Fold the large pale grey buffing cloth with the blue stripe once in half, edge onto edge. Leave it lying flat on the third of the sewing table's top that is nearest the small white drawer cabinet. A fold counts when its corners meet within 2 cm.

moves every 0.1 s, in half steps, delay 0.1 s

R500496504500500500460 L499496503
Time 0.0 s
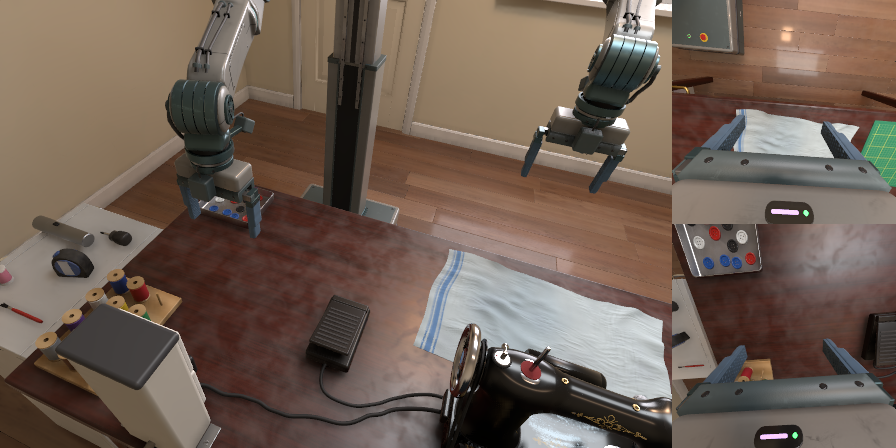C543 R455616373500600500594500465110e456537460 L608602396500600500594500465110e645528477

R496494506499508498460 L493500498503492501500
R493490509500520494460 L483504489508482503500
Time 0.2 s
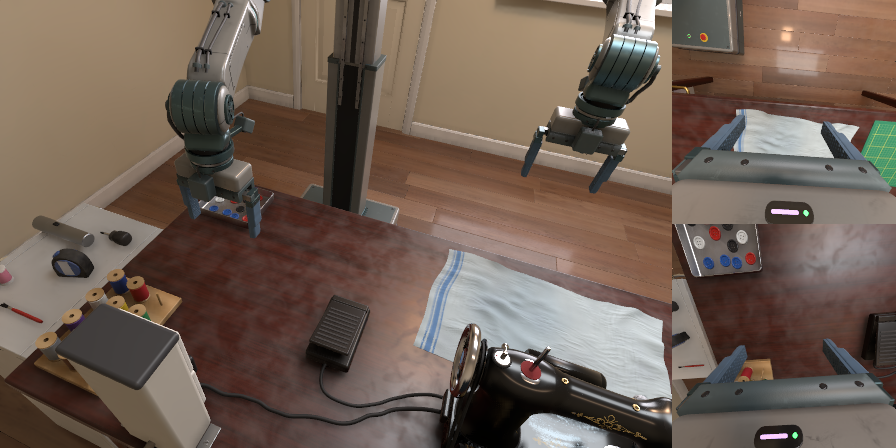C543 R455616373500600500594500465110e456537460 L608602396500600500594500465110e645528477

R486486514502536489500 L471508479513468506500
R480482516502548484460 L457512467518454508500
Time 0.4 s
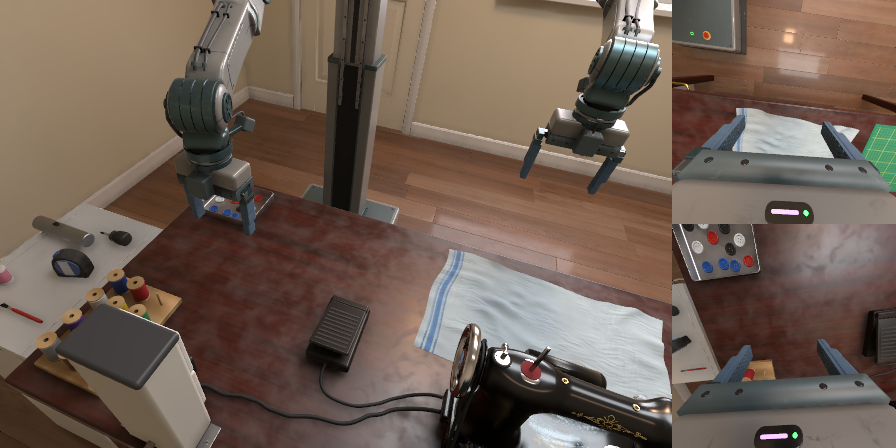C543 R455616373502600500591499460082e456538461 L607602395499600502595502470110e643530476

R475478518504560481460 L448516460523444510500
R472476522503568480475 L440520455526438511500
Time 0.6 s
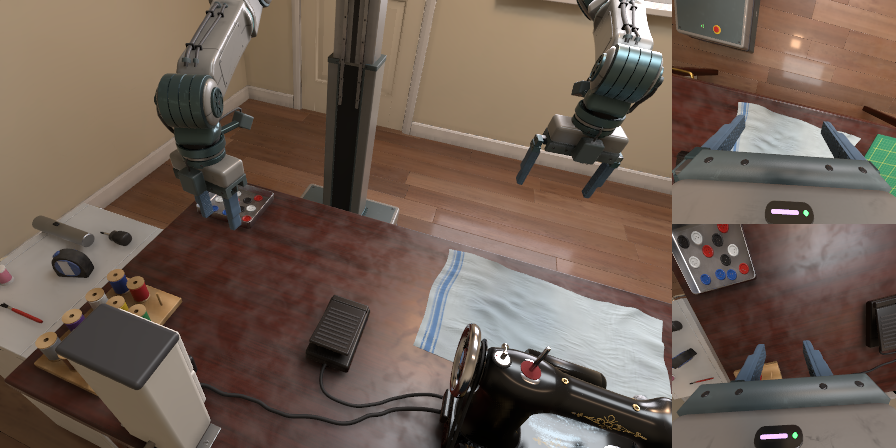C543 R453614374506600500585495448043e455539462 L604603392496600507598506483110e638536474

R472474522502572478500 L435520452528434513500
R472474522502574478500 L432520451528432513500
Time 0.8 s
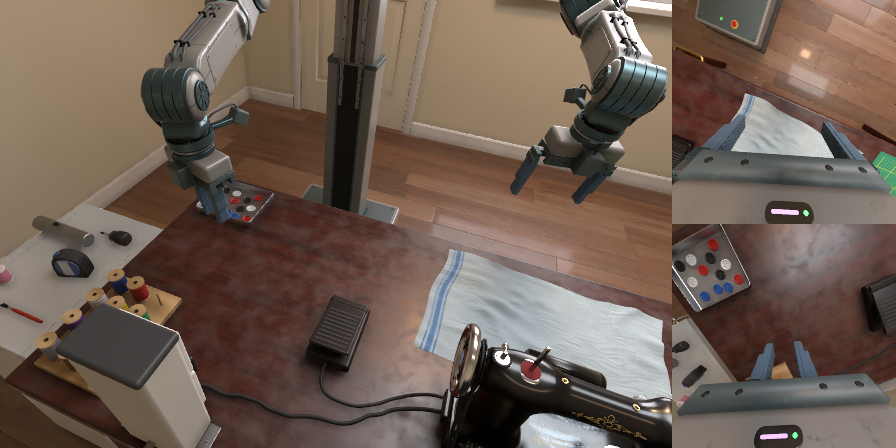C543 R451613375511599499573491433028e454542464 L599605388490599513600510500110e631543470

R472472522504574477500 L432520451530432512500
R472472522504574477500 L431520449530432512500
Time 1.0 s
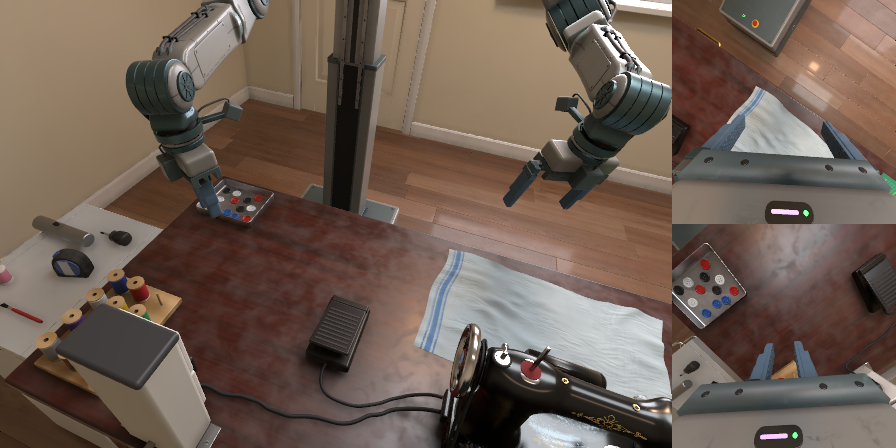C543 R449611377517598497558488419028e452546467 L594607384484597519597512520110e623548464

R469472520504574477500 L431520449528430513500
R470472518504574477500 L432520447528430513500
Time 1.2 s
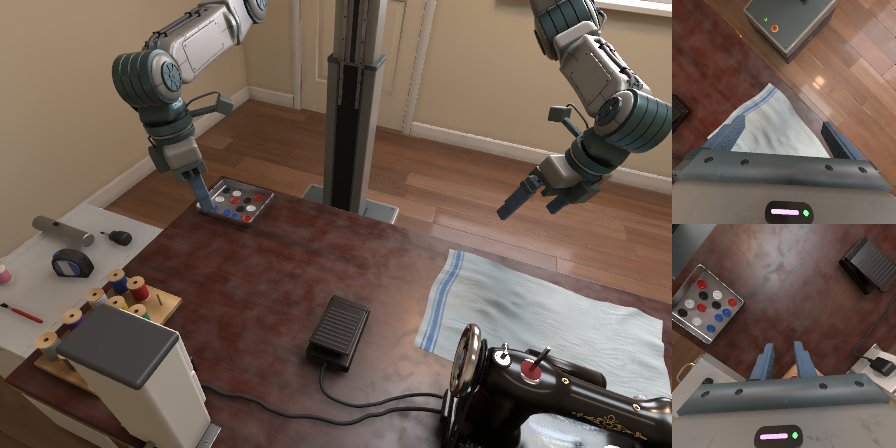C543 R447609378522597494539486409028e450549470 L589609380477594523591513539110e616551458

R469472519504574477500 L432522447528430513500
R470472518502574478500 L432526445528432513500
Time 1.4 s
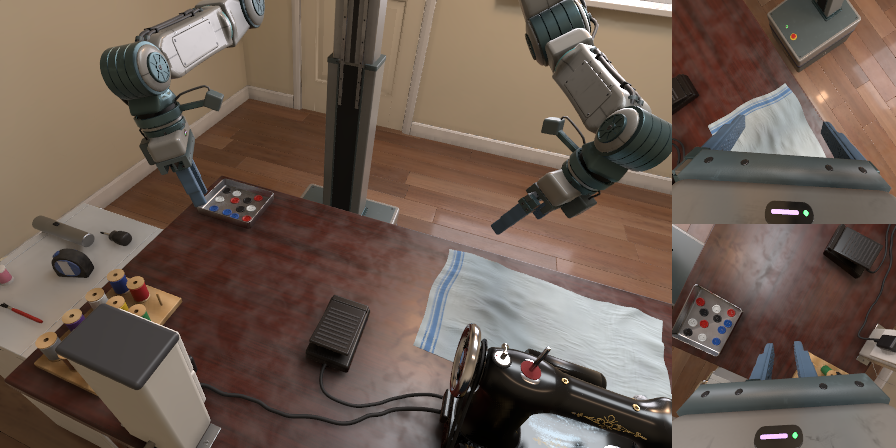C543 R445607379527596490519485403028e449551473 L584611375469592525582513557110e610552453

R469474519502574478500 L431534443526436511500
R469472519502576478500 L434542444525440510500
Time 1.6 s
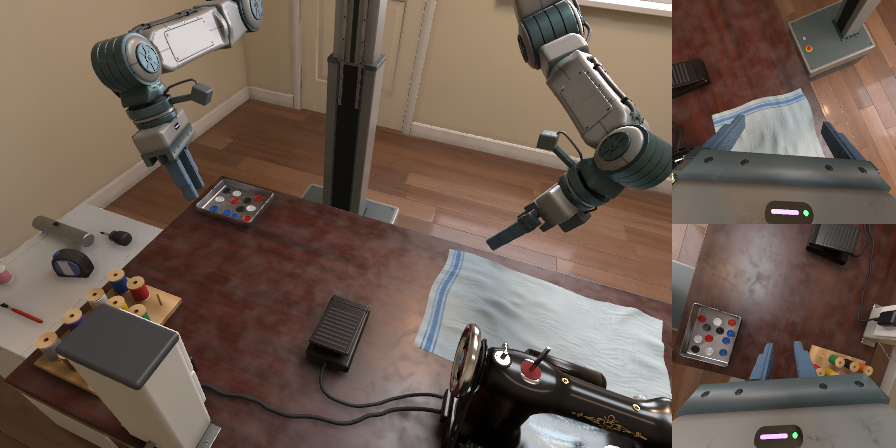C543 R442605381530594485498485401028e447554476 L578614371460588526569510572110e604552448

R469474519503574475500 L439546446521446509500
R464478518503574475500 L445548452518454508500
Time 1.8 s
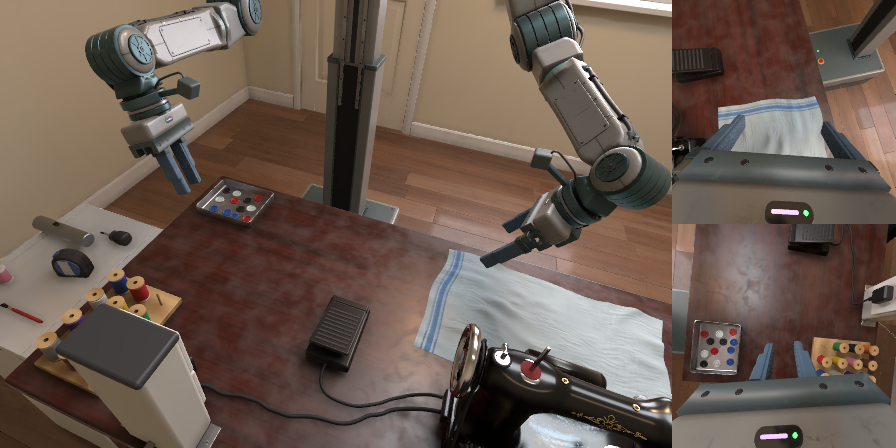C543 R440603382532593480477487404028e446557480 L573617366454585525556506582110e598551443

R464482518502570478500 L455544462515462505500
R465488520503566480500 L463536469512470504500
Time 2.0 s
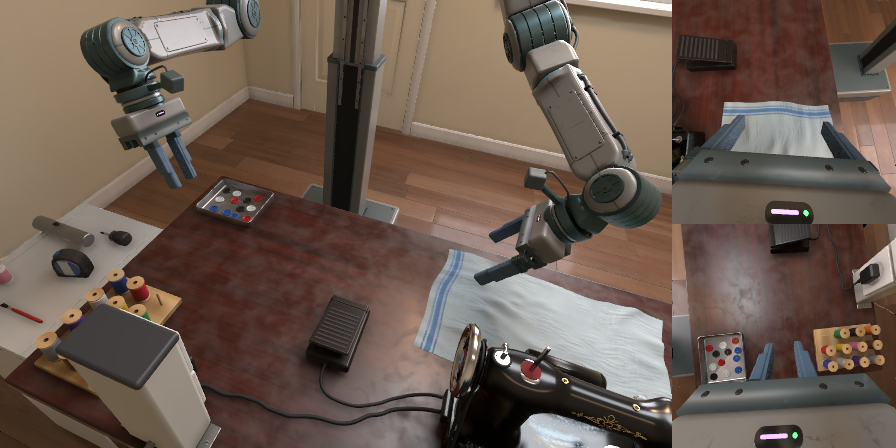C543 R437601383533591474457490410028e444560483 L569621362449583523545503589110e592550437

R467490519502560482500 L475524480508480503500
R470494518502552484500 L485512489
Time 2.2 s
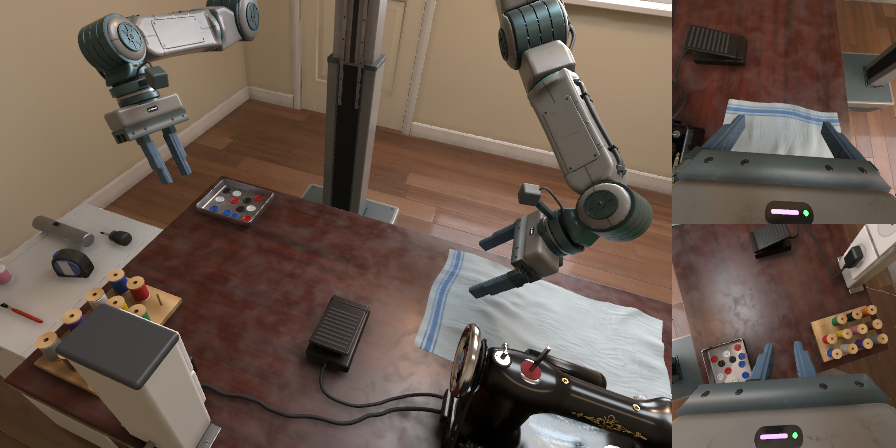C543 R434601384533589469442493419028e443562487 L566624359446581522538500593110e588548433

R473496514501544487500 L492502497500494500500
R479496512500534489500
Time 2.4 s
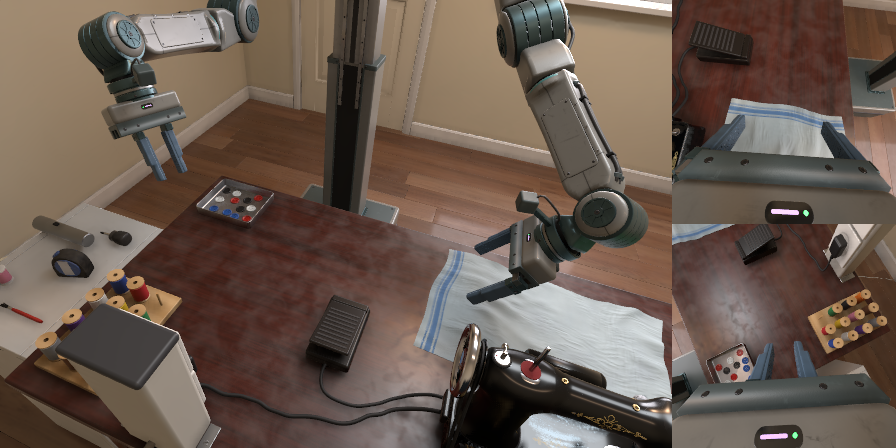C543 R432600385532588465430497428028e442564490 L565626358444580521535500594110e586546430

R484496508502524493500
R490496506500514496500
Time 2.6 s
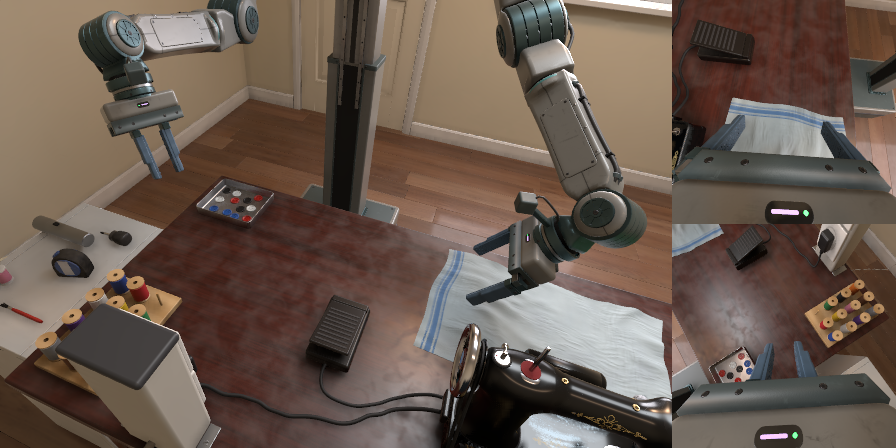C543 R430600386531587462424499435028e442565492 L565626358445581521534500594110e585546430

hold
hold
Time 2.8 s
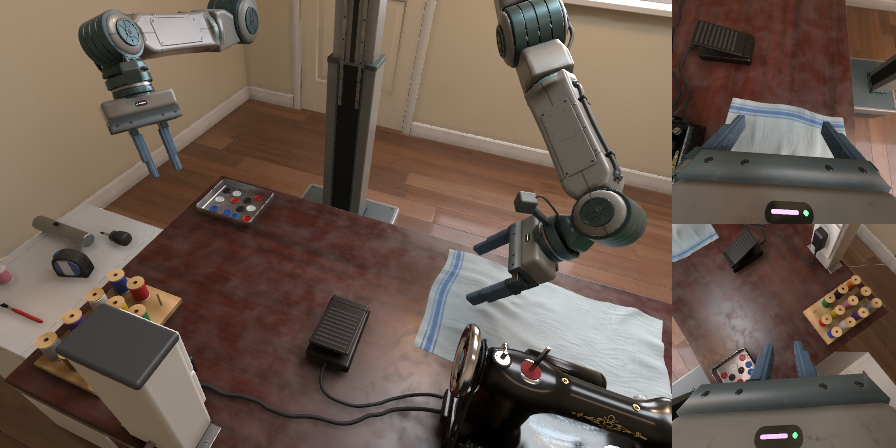C543 R430600386531587461421500438028e441565493 L565626358445581520534500594110e585546430

hold
hold
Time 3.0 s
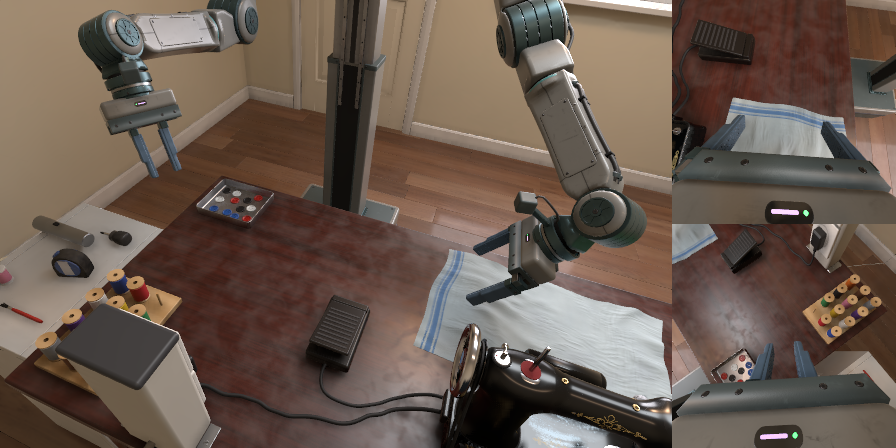C543 R429600386531587461421500439028e441565493 L565626358445581520534500594110e585546430

R500498504
hold
L498494507
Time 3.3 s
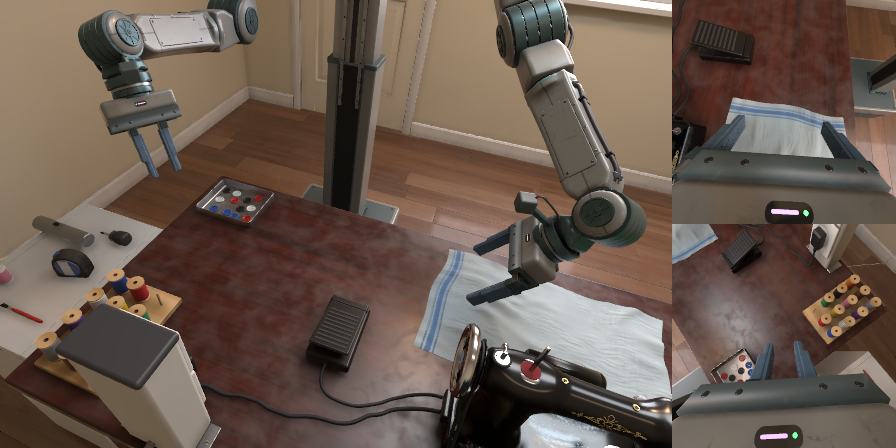C543 R430600386531587461421500439028e441565493 L565626358445581520534500594110e586546430

L498492507
L498492507
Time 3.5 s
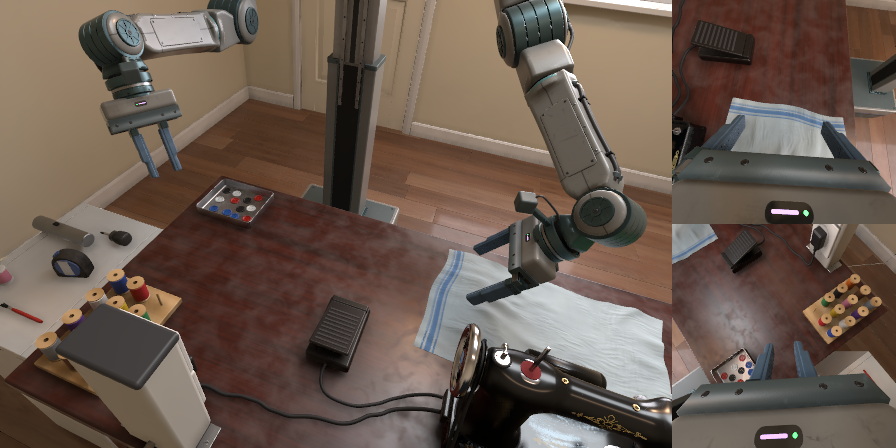C543 R430600387531587461421500439028e441566494 L565626358445581520534500594110e586546430

hold
hold
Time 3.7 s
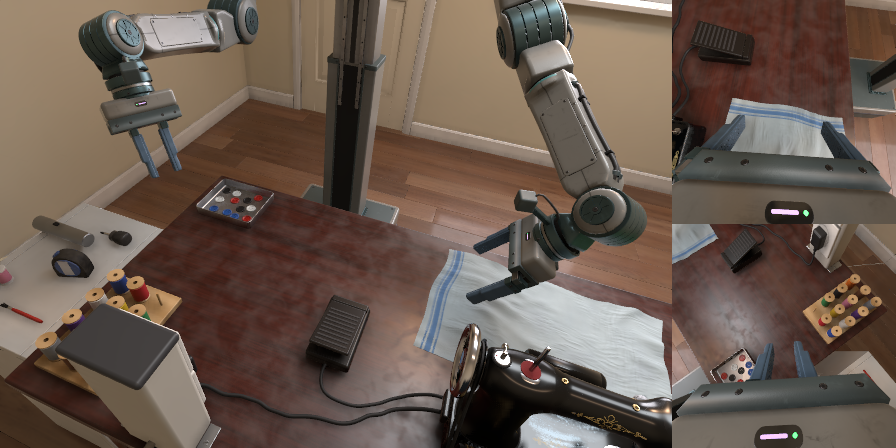C543 R430600387531587461421500439028e441566494 L565625358445581520534500594110e586547431

hold
R499500503 L500498504
R499510503e498508494 L500508504e495506491
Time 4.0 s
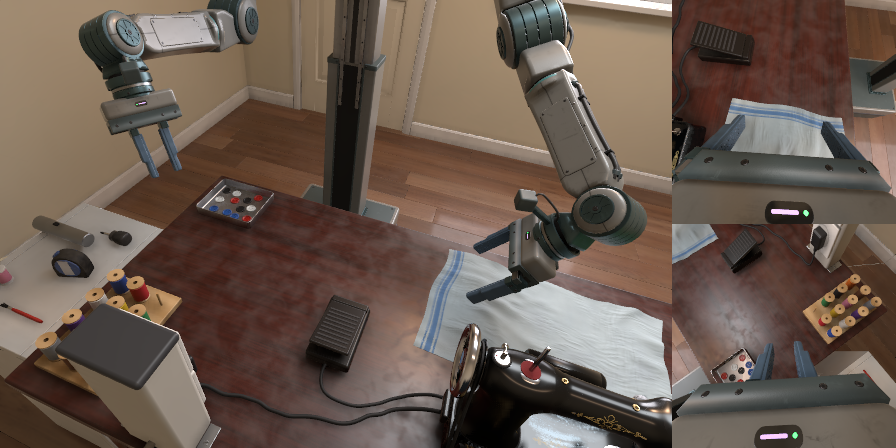C543 R430600387531587461421500439028e441566494 L565625358445581520534500594110e586547431

R499526503e498526494 L500524504e495522491
R499544503e499542496 L497544503e491536488
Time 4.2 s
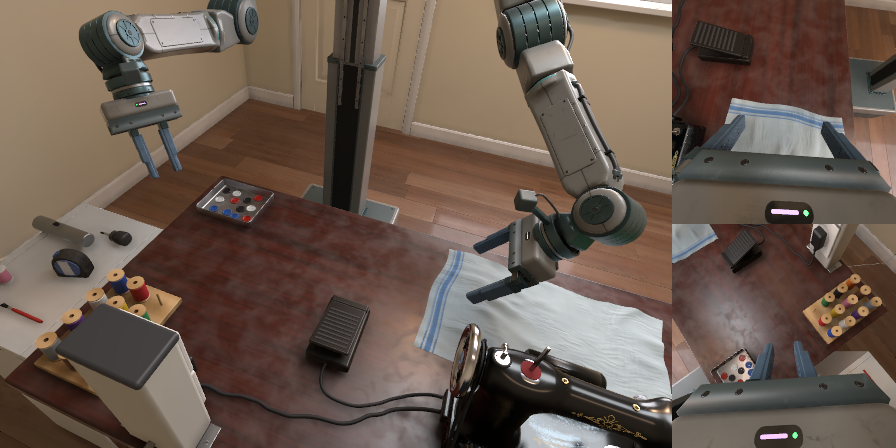C543 R430601386531587461421500439028e441566494 L565626358445581520534500594110e586547431

R498558501e499550496 L497558503e488542485
R498560501e499552496 L499558503e491544487
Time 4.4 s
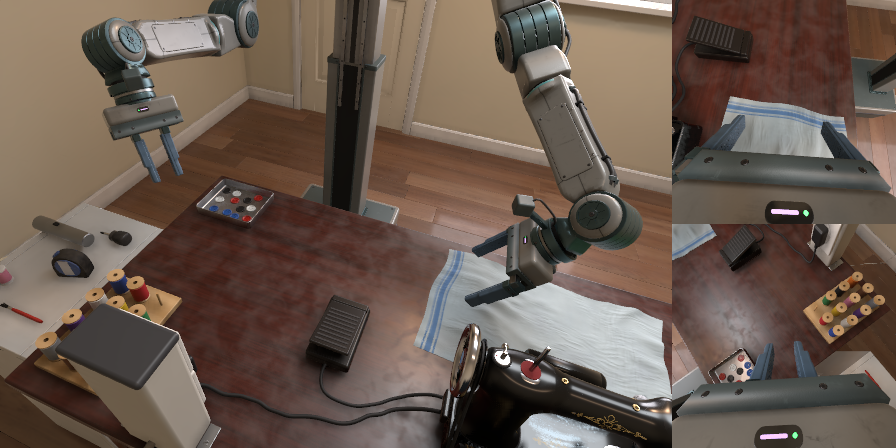C543 R430604387531587461421500439028e441569494 L565629358445581520534500594110e586550431

R499556503e499552496 L499554503e491546488
R499544503e499552496 L499540503e499552498
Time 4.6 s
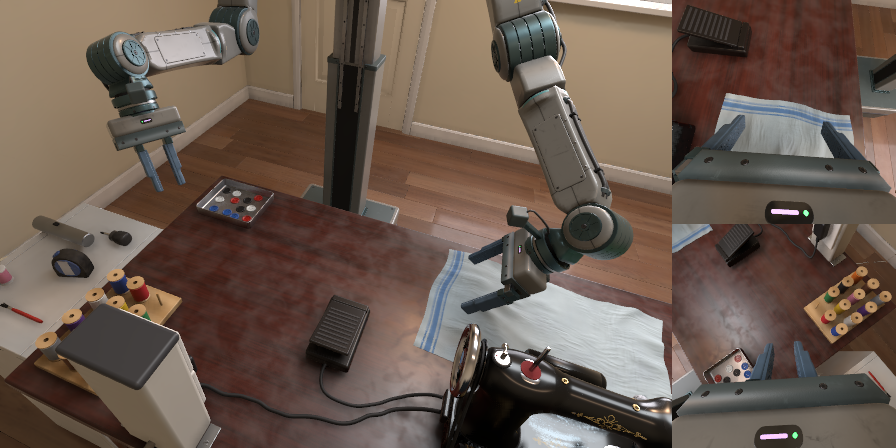C543 R430609386531587461421500439028e441573494 L565634358445581520534500594110e585553430

Re498540494 L499524503e503544501
Le503528501
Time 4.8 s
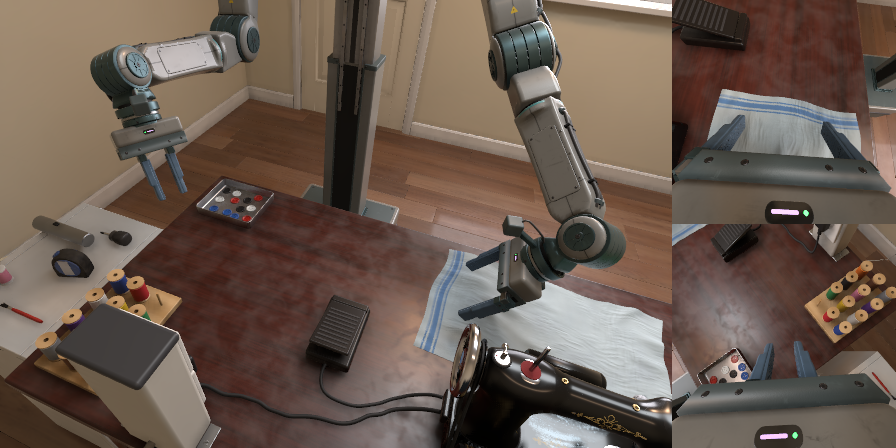C543 R430613386531587461421500439028e441577494 L565638358445581520534500594110e585557430

hold
hold
